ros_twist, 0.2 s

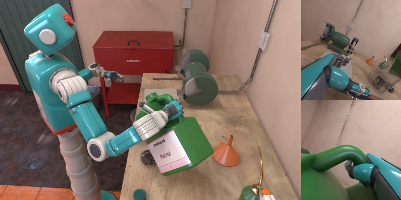R 273 -419 1204, 75 37 -54, 66 -40 64, 0, tips 24 43 66, 13 24 47, 3 22 47, -6 19 44, -14 20 44. L 334 70 1061, -28 -95 -12, -96 28 -3, 63, tips 10 8 81, 14 -69 82, 3 -70 83, -8 -70 80, -19 -69 68. Camera -166 -793 1657, 52 61 -60, 75 -66 -1

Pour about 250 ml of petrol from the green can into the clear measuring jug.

right_twist: {linear: {x: 0.008, y: 0.010, z: 0.006}, angular: {x: -0.08, y: 0.04, z: 0.05}}
right_gripper: {position: 0.000}
right_thumb: {thumb_x: 0.000, thumb_y: 0.000, thumb_z: 0.000}
right_index: {index_x: 0.000, index_y: 0.000, index_z: 0.000}
right_middle: {middle_x: 0.000, middle_y: 0.000, middle_z: 0.000}
right_ring: {ring_x: 0.000, ring_y: 0.000, ring_z: 0.000}
right_little: {little_x: 0.000, little_y: 0.000, little_z: 0.000}
left_twist: {linear: {x: 0.000, y: 0.000, z: 0.000}, angular: {x: 0.00, y: 0.00, z: 0.00}}
left_gripper: {position: 0.063}
left_thumb: {thumb_x: 0.000, thumb_y: 0.000, thumb_z: 0.000}
left_index: {index_x: 0.000, index_y: 0.000, index_z: 0.000}
left_middle: {middle_x: 0.000, middle_y: 0.000, middle_z: 0.000}
left_ring: {ring_x: 0.000, ring_y: 0.000, ring_z: 0.000}
left_little: {little_x: 0.000, little_y: 0.000, little_z: 0.000}
